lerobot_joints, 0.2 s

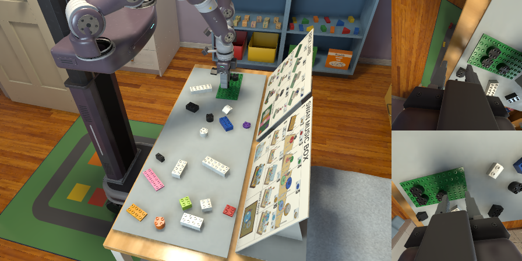R joints -39 68 16 67 -1 29 41, 432 114 81, 2 0 -100, -1 -100 0, 39. L joints 20 48 33 91 -3 8 -2, 392 312 87, -1 0 -100, 25 -97 -1, 45. Torso joints 811. Base. Camera 657 -958 873, -24 67 -70, 96 27 -6
{"right_j1.pos": -39.3, "right_j2.pos": 67.8, "right_j3.pos": 15.6, "right_j4.pos": 66.8, "right_j5.pos": -1.1, "right_j6.pos": 28.9, "right_j7.pos": 40.8, "right_grip.pos": 42, "left_j1.pos": 19.8, "left_j2.pos": 48.2, "left_j3.pos": 32.8, "left_j4.pos": 91.0, "left_j5.pos": -3.2, "left_j6.pos": 8.2, "left_j7.pos": -2.4, "left_grip.pos": 48, "t1.pos": 810.8, "forward.pos": 0.0, "left.pos": 0.0, "turn_left.pos": 0.0}

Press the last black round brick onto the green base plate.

{"right_j1.pos": -31.5, "right_j2.pos": 60.8, "right_j3.pos": 20.1, "right_j4.pos": 75.4, "right_j5.pos": -0.9, "right_j6.pos": 23.0, "right_j7.pos": 36.6, "right_grip.pos": 42, "left_j1.pos": 9.7, "left_j2.pos": 47.1, "left_j3.pos": 34.3, "left_j4.pos": 93.1, "left_j5.pos": -2.7, "left_j6.pos": 5.9, "left_j7.pos": 8.8, "left_grip.pos": 48, "t1.pos": 810.6, "forward.pos": -0.1, "left.pos": -0.1, "turn_left.pos": 0.0}
